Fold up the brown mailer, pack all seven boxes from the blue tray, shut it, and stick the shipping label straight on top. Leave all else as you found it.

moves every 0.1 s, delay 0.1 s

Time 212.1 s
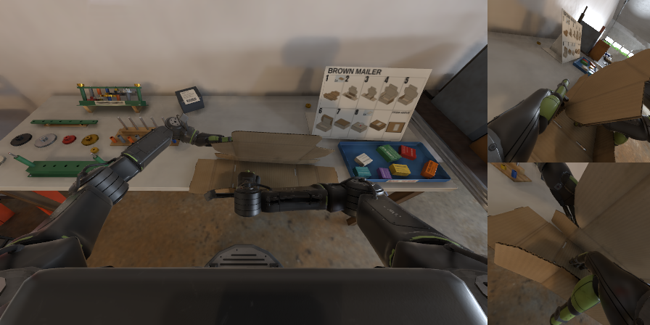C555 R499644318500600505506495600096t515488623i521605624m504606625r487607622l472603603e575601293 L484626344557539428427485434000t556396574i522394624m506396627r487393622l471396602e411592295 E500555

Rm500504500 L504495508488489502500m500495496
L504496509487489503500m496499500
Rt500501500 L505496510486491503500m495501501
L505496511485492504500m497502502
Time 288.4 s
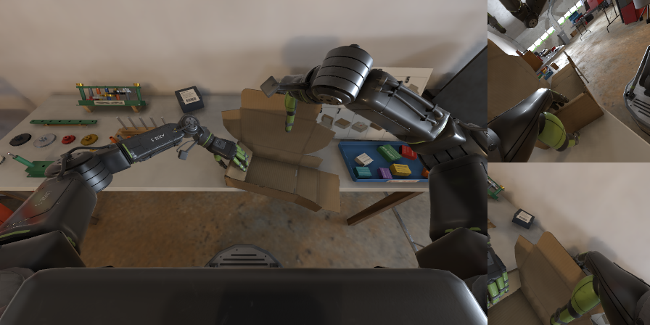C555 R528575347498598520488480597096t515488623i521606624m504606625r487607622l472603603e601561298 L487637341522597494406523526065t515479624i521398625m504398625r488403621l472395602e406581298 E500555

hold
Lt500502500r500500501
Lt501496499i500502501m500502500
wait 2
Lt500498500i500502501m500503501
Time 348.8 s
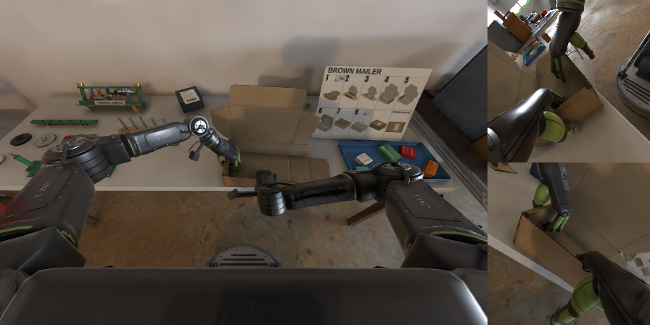C555 R515644321500600509506491599096t515488623i521605624m504607625r487607622l472603603e589587296 L484642345495600501401495512004t515465625i523446621m504446618r486447615l471426609e408575303 E500555

R501480497m500487502
R499465500m500495500e501483509
R497456501m500508498e497479513
R490455500498499500500m500511498e490481515 L498506499
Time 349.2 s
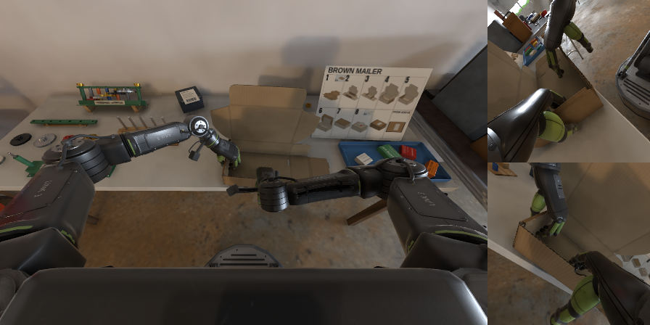C555 R514634320500600506506494600096t515488623i521605624m504595627r487607622l472603603e589582299 L484642345495600501401495512004t515465625i523446621m505446618r486447615l471426609e408575303 E500555

R482460498496498500500m500509499e481485517
R471469497494497500500e470489518
R462479497493496500500
R458486497492495500500
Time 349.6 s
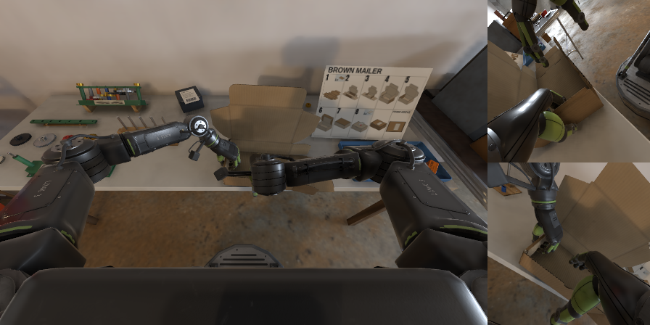C555 R505618319500600499502501600096t515488623i521605624m504606626r487607622l472603603e577577307 L483642345495600501401495512004t515465625i523446621m504446618r486447615l471426609e408575303 E500555

R457490496492494500500e459489514
R459494496493495500500e462483513
R463498496494496500500e466489508
R474506497
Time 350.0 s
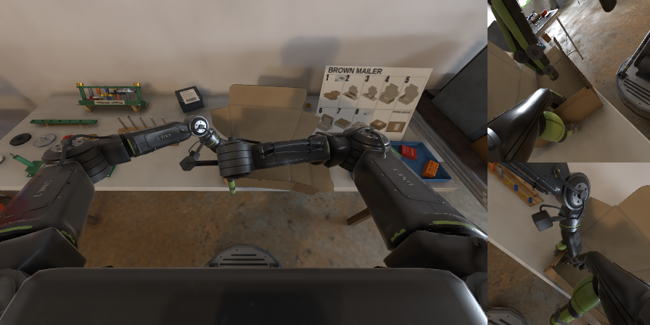C555 R486615317501599488495512599096t515488623i521605624m504606626r487607622l472603603e561572312 L484642345495600501401495512004t515465625i523446621m504446618r486447615l471426609e408575303 E500555

R484511498
R493509499
hold
hold
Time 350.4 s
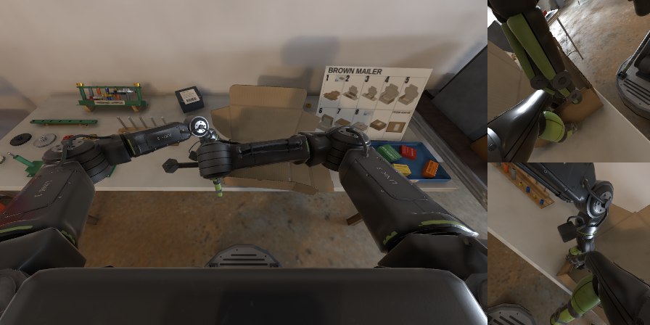C555 R480619317501599486494514599096t515488623i521605624m504606626r487607622l472603603e557574311 L484642345495600501401495512004t515465625i523446621m504446618r486447615l471426609e408575303 E500555

R501499500500499500500
hold
hold
R501499499
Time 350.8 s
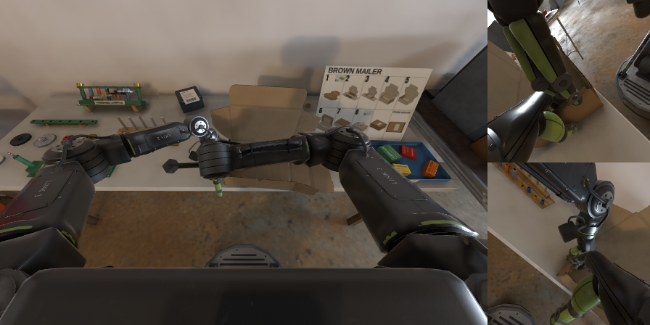C555 R480619317501599486493514599096t515488623i521605624m504606626r487607622l472603603e557574312 L484642345495600501401495512004t515465625i523446621m504446618r486447615l471426609e408575303 E500555

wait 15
R501503500
R502508499
R503508499
R502506499
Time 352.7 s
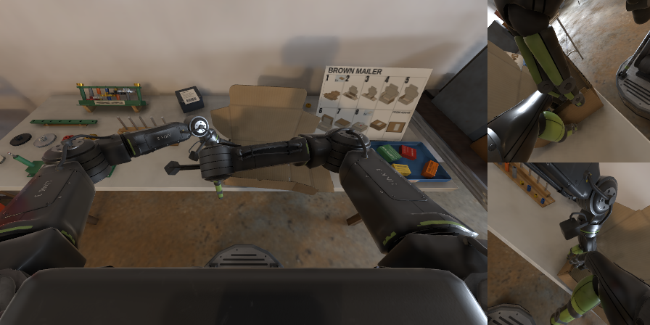C555 R480621317501599486493514599096t515488623i521605624m504606625r487607622l472603603e558575311 L484642345495600501401495512004t515465625i523446621m504446618r486447615l471426609e408575303 E500555

R501508499
R501509499
R502509499
Rm500502500
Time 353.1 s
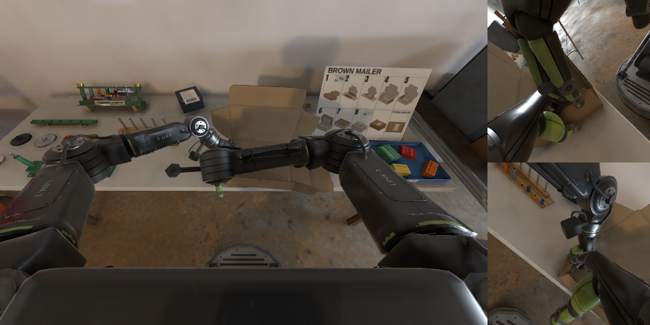C555 R480622317501599489493511599096t515488623i521605624m504605625r487607622l472603603e557576311 L484642345495600501401495512004t515465625i523446621m504446618r486447615l471426609e408575303 E500555

Rm500503501
hold
hold
Rm500504501
hold
hold
Rm500505502
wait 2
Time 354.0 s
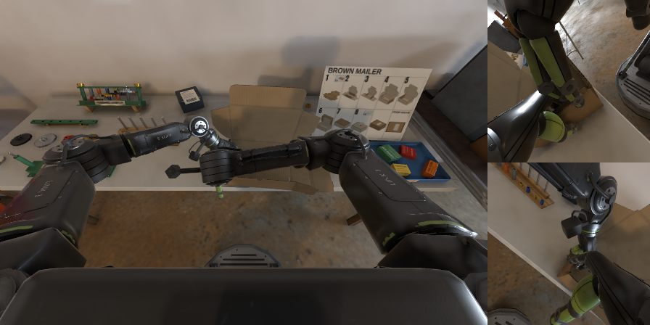C555 R480622317501599490493510599096t515488623i521605624m504605625r487607622l472603603e557576311 L484642345495600501401495512004t515465625i523446621m504446618r486447615l471426609e408575303 E500555

hold
Rm501506500
hold
hold
hold
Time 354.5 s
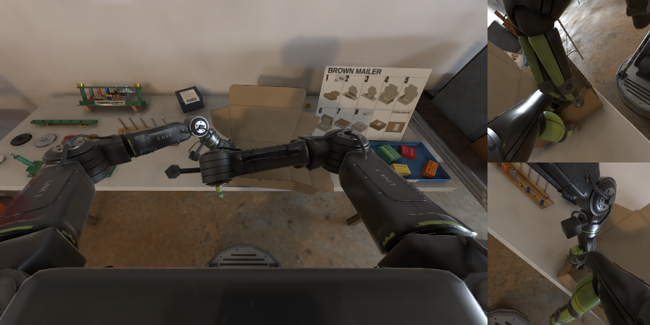C555 R480622317501599490493510599096t515488623i521605624m504606625r487607622l472603603e557575311 L484642345495600501401495512004t515465625i523446621m504446618r486447615l471426609e408575303 E500555

Rm500507500
hold
hold
Rm500507499
hold
hold
Rm500507499
hold
Rm501507500
hold
hold
Rm500508500
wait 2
Rm501508500
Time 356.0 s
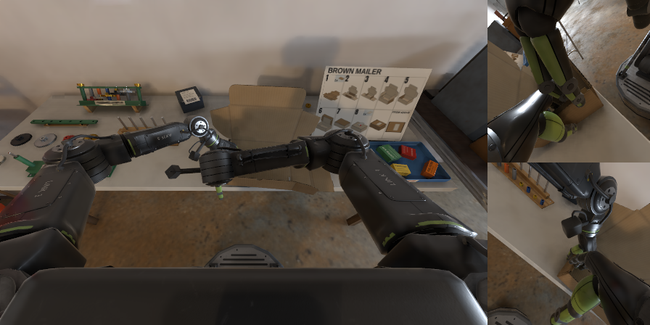C555 R480622317501599490493511599096t515488623i521605624m504606625r487607622l472603603e557576311 L484642345495600501401495512004t515465625i523446621m504446618r486447615l471426609e408575303 E500555

Rm501508501
hold
R502511501m500508500
R502514501
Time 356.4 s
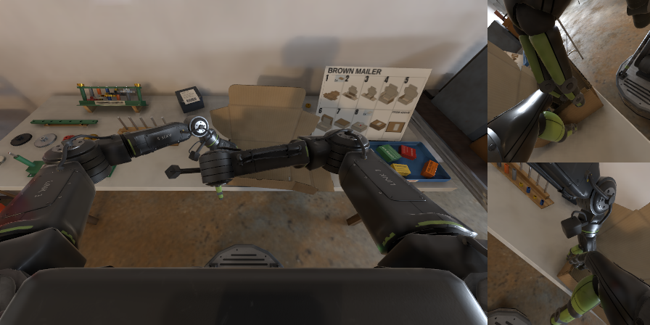C555 R480622317501600490493510599096t515488623i521605624m504605626r487607622l472603603e557576312 L484642345495600501401495512004t515465625i523446621m504446618r486447615l471426609e408575303 E500555

R502517501
R502517501m500510499
R503517500
R503516500
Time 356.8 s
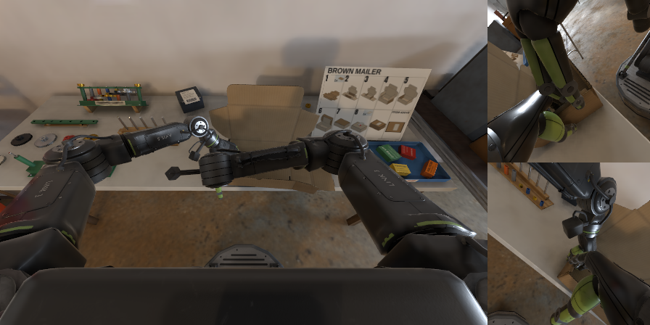C555 R480622318501600492493508599096t515488623i521605624m504605625r487607622l472603603e557576312 L483643346495600501401495512004t514465625i523446621m504446618r486447616l471426609e408575304 E500555

Rm501511500
Rm501511500
Rm501512500
hold
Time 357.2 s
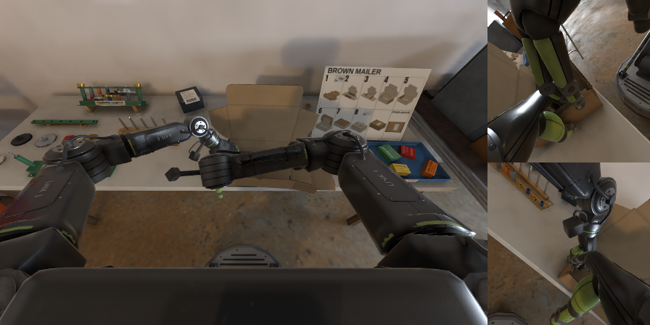C555 R480623318501600493493507599096t515488623i521605624m504605624r487607622l472603603e557576312 L483643346495600501401495512004t514465625i523446621m504446618r486447616l471426609e408575304 E500555

hold
Rm500513500
Rm500513501
hold
Rm500512500
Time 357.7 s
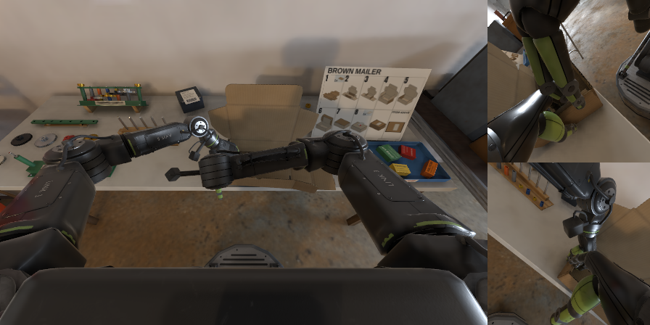C555 R479622318501600493493507599096t515488623i521605624m504605626r487607622l472603603e557576312 L483643346495600501401495512004t514465625i523446621m504446618r486447616l471426609e408575304 E500555

hold
Rm499513499
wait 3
Rm500514498
hold
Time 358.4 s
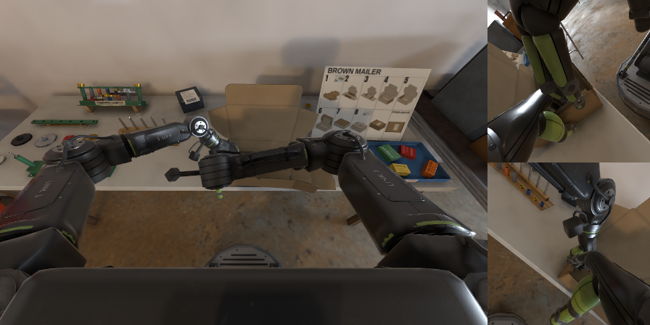C555 R479622318501600493492507599096t515488623i521605624m504605626r487607622l472603603e557576312 L483643346495600501401495512004t514465625i523446621m504446618r486447616l471426609e408575304 E500555

hold
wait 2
Rm499514498
hold
hold
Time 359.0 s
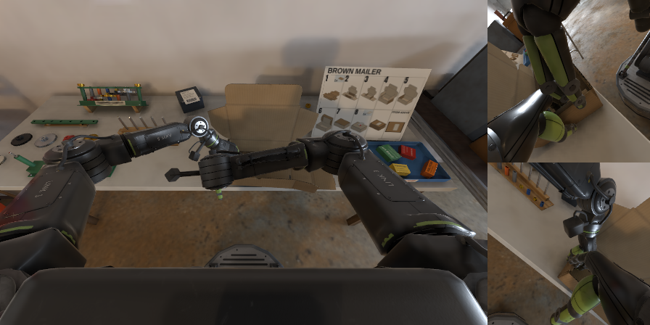C555 R479623317501600493492507599096t515488623i521605624m504607625r487607622l472603603e557576312 L483643346495600501401495512004t514465625i523446621m504446618r486447616l471426609e408575304 E500555

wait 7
Rm499513499
hold
hold
R504500502
R506485502
R510477503494501501500m500503499e512486504 L499503499
R517475501496500503500m501492501e521479505 L499500498
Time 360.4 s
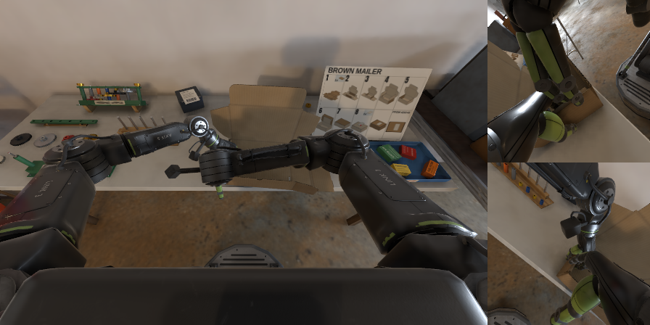C555 R481618317501599488493512599096t515488623i521605624m503619624r487607622l472603603e559573311 L484643345495600501401495512004t514465625i523446621m504446618r486447615l471426609e409575302 E500555

R528478501496500506500m501489501e537479501 L499500498500499500500
R537482501495501508500m500491501e551487494
R541486502495501510500 L495501498500501500500
R542489503494501511500 L491501498
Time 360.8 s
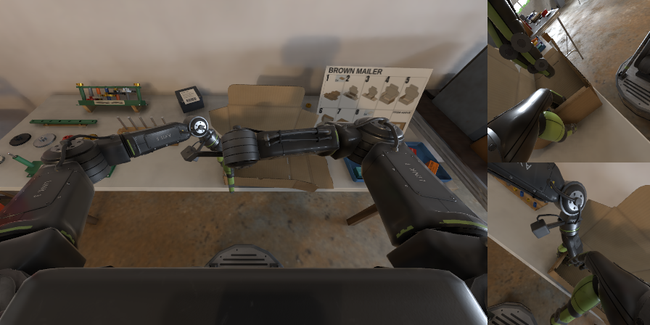C555 R494610317492598482493517598096t515488623i521605624m504607625r487607622l472603603e579568309 L483643344495600501401495512004t515464625i523445621m504446618r486447615l471426609e408575302 E500555

R543491503494501511500e560508470 L489501498500501500500
R543494503494501512500 L489501498500502500500r501505497
R543497504494502513500 L488501498500502500500r501506496
R544499504493502513500 L488501498500502500500r502507496
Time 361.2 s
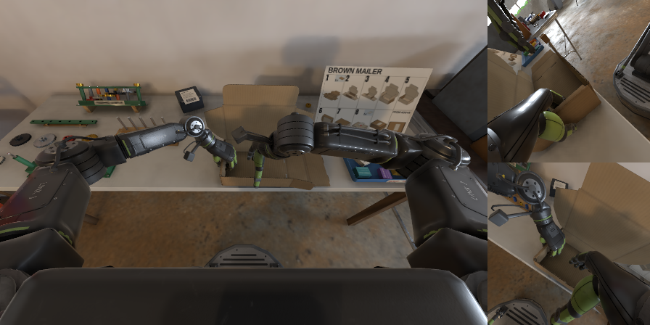C555 R511607319474593474490524596096t515488623i521605624m504606625r487607622l472603603e605570293 L479643344495600501401495515004t515464625i523444621m504446618r486449615l471426609e405574301 E500555

R544500503493501514500 L487500498500502500500r502507496
R544501504493501515500 L487500498500502500500r502507496
R544503505493502514500 L488500498500502499500m500508495
R543504506493502514500 L488500498500502499500
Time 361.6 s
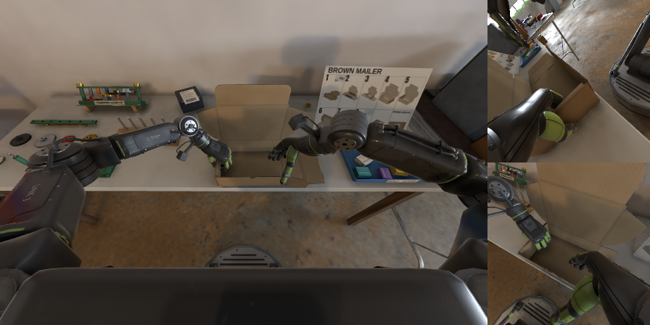C555 R528607320457584466487531594096t515488623i521605624m504606625r487607622l472603603e619568276 L474643343495600500402495517004t516464625i523444621m504447618r487451614l471426609e403574299 E500555

R542506508493502515500 L488500499501502500500
R541509510493502515500 L489500499501502500500
R539513513493502514500 L489500499500502500500
R537516516494501513500 L489500499500502500500
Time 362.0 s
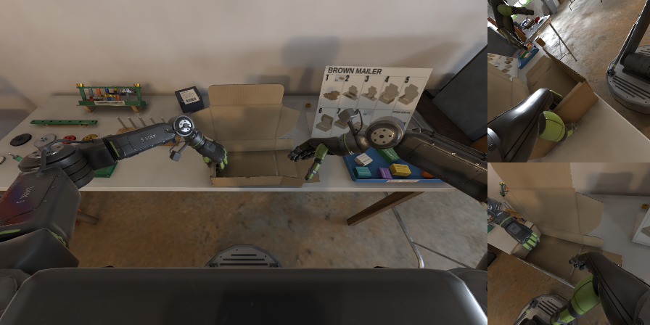C555 R548610324437566459481538590096t515488623i521605624m504606625r487607622l472603603e628565259 L469643343495600501402495521003t516465625i523444621m503448618r487452613l471426609e400574298 E500555

R533520518494501512500 L493502498
R528522520494501511500 L497504498
R523522520495501510500 L499505499
R519521519496501509500e488517517 L499507499
